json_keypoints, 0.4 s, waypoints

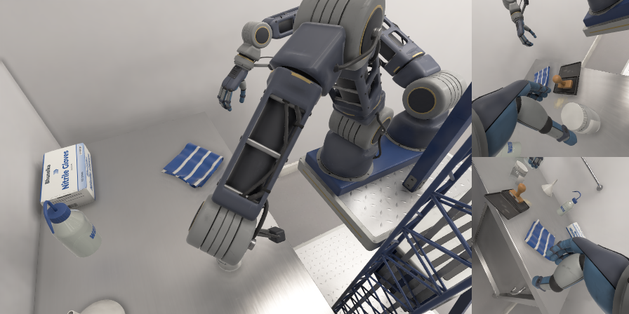R 508 352 151, 0 0 -100, -31 95 0, 44, tips 12 11 104, 18 67 106, 3 68 105, -11 68 102. L 105 552 146, 0 -1 -100, -96 27 0, 81, tips 13 10 104, 18 -88 104, 3 -88 106, -11 -88 102. Camera -163 643 646, 64 -28 -71, -42 -91 -2
{"right": {"points": [507.9, 351.9, 271.4, 518.0, 321.3, 151.5, 498.0, 382.1, 151.4], "thumb": [12.3, 10.9, 104.2], "index": [17.9, 67.5, 105.5], "middle": [3.1, 67.5, 105.2], "ring": [-10.5, 68.1, 102.3]}, "left": {"points": [105.1, 553.1, 266.3, 56.7, 565.9, 146.2, 153.6, 538.9, 146.4], "thumb": [12.7, 9.6, 103.5], "index": [17.8, -87.8, 104.4], "middle": [3.1, -88.3, 105.6], "ring": [-10.8, -88.3, 102.2]}}

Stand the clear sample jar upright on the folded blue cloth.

{"right": {"points": [511.3, 349.5, 271.9, 521.0, 318.9, 151.9, 501.5, 379.6, 151.8], "thumb": [12.4, 10.8, 104.1], "index": [17.9, 67.3, 105.5], "middle": [3.2, 67.1, 105.0], "ring": [-10.5, 67.7, 102.3]}, "left": {"points": [97.5, 552.3, 264.3, 49.1, 565.1, 144.2, 146.2, 538.6, 144.4], "thumb": [12.7, 9.9, 104.1], "index": [17.7, -87.8, 104.4], "middle": [3.2, -88.0, 105.4], "ring": [-10.7, -88.3, 102.1]}}
